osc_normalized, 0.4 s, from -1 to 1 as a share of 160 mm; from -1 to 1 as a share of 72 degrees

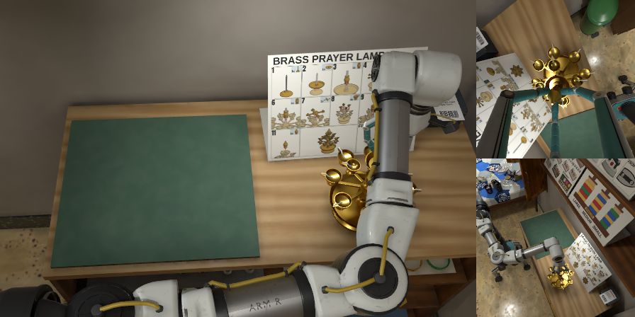R 435 -750 267, 13 0 -99, -54 84 -7, 24, tips 0 -20 199, 15 9 198, -16 8 198. Base. Camera -172 -360 1183, 55 -6 -83, -7 -100 3

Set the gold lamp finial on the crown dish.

[0.018, 0.000, 0.032, 0.003, 0.001, 0.001, 0.90, 0.000, 0.000, 0.000, 0.000, 0.000, 0.000, 0.000, 0.000, 0.000, 0.000, 0.000, 0.000]
